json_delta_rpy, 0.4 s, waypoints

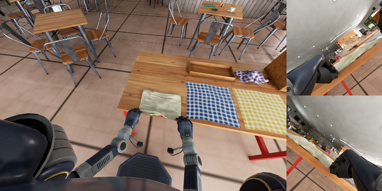R 413 -151 10, 75 15 -64, 62 13 77, 0, tips 14 41 126, 22 51 126, 3 51 127, -13 46 121, -28 49 109. L 412 100 9, 75 -16 -64, -63 13 -77, 0, tips 12 -42 125, 17 -52 126, 3 -52 126, -12 -47 120, -27 -49 109. Base. Head 12 54. Camera 102 15 661, 57 12 -81, 20 -98 0

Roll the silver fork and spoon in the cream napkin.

{"right": {"position": {"x": -1.0, "y": 0.1, "z": 13.8}, "rotation": {"roll": 0.0, "pitch": 0.8, "yaw": 0.0}, "thumb": {"thumb_x": 2.0, "thumb_y": 15.9, "thumb_z": -5.0}, "index": {"index_x": -1.0, "index_y": -9.0, "index_z": -3.0}, "middle": {"middle_x": 1.1, "middle_y": -7.4, "middle_z": -3.1}, "ring": {"ring_x": 0.1, "ring_y": 0.6, "ring_z": 0.8}, "little": {"little_x": -0.1, "little_y": 0.6, "little_z": 0.0}}, "left": {"position": {"x": -0.6, "y": 0.2, "z": 15.4}, "rotation": {"roll": 0.4, "pitch": 0.8, "yaw": 0.0}, "thumb": {"thumb_x": 5.4, "thumb_y": -22.4, "thumb_z": -9.2}, "index": {"index_x": 1.7, "index_y": 15.5, "index_z": -5.9}, "middle": {"middle_x": 1.2, "middle_y": 8.1, "middle_z": -4.0}, "ring": {"ring_x": 0.0, "ring_y": 0.1, "ring_z": 0.4}, "little": {"little_x": 0.0, "little_y": -0.6, "little_z": 0.0}}, "base": {"forward": -0.1, "left": 0.1, "turn_left": 0.0}, "head": {"pan": -0.1, "tilt": 0.0}}
